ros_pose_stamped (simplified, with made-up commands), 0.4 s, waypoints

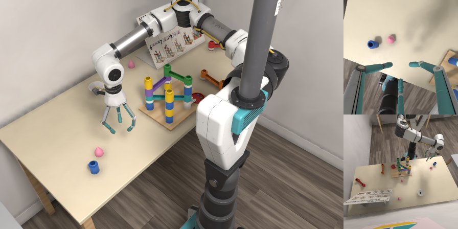R 454 79 919, -1 -1 -100, -12 -99 1, 56, tips 0 -34 199, 30 17 199, -29 17 199. Base. Camera -281 580 1873, 47 -52 -71, -74 -67 0
pose: {position: {x: 0.4543, y: 0.0791, z: 0.9193}, orientation: {x: 0.998, y: -0.059, z: -0.003, w: 0.005}}
gripper: {position: 0.0556}
thumb: {thumb_x: 0.0000, thumb_y: -0.0343, thumb_z: 0.1993}
index: {index_x: 0.0298, index_y: 0.0172, index_z: 0.1992}
middle: {middle_x: -0.0293, middle_y: 0.0171, middle_z: 0.1988}
base: {forward: 0.0000, left: 0.0000, turn_left: 0.000}

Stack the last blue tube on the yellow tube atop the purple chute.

pose: {position: {x: 0.4695, y: 0.2319, z: 0.8521}, orientation: {x: 0.998, y: -0.058, z: 0.000, w: 0.001}}
thumb: {thumb_x: 0.0000, thumb_y: -0.0343, thumb_z: 0.1992}
index: {index_x: 0.0300, index_y: 0.0174, index_z: 0.1992}
middle: {middle_x: -0.0293, middle_y: 0.0172, middle_z: 0.1988}
base: {forward: 0.0000, left: -0.0001, turn_left: 0.000}
